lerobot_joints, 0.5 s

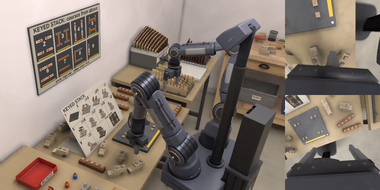R joints -9 12 9 99 -21 77 24, 407 -180 297, 0 0 -100, 0 -100 0, 110. L joints -1 27 2 131 -43 31 -46, 328 192 69, -1 -1 -100, -100 -3 1, 0. Torso joints 505. Base. Camera -399 1062 1105, 54 -66 -52, -75 -66 6
{"right_j1.pos": -9.0, "right_j2.pos": 11.8, "right_j3.pos": 9.0, "right_j4.pos": 98.6, "right_j5.pos": -21.4, "right_j6.pos": 77.1, "right_j7.pos": 24.1, "right_grip.pos": 100, "left_j1.pos": -1.0, "left_j2.pos": 26.6, "left_j3.pos": 2.1, "left_j4.pos": 131.4, "left_j5.pos": -43.3, "left_j6.pos": 30.6, "left_j7.pos": -46.3, "left_grip.pos": 0, "t1.pos": 505.0, "forward.pos": 0.0, "left.pos": 0.0, "turn_left.pos": 0.0}

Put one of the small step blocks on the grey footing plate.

{"right_j1.pos": -9.0, "right_j2.pos": 11.8, "right_j3.pos": 9.0, "right_j4.pos": 98.6, "right_j5.pos": -21.4, "right_j6.pos": 77.1, "right_j7.pos": 24.1, "right_grip.pos": 100, "left_j1.pos": 3.9, "left_j2.pos": 19.4, "left_j3.pos": 4.5, "left_j4.pos": 134.5, "left_j5.pos": -41.7, "left_j6.pos": 33.4, "left_j7.pos": -57.9, "left_grip.pos": 46, "t1.pos": 505.0, "forward.pos": 0.0, "left.pos": 0.0, "turn_left.pos": 0.0}
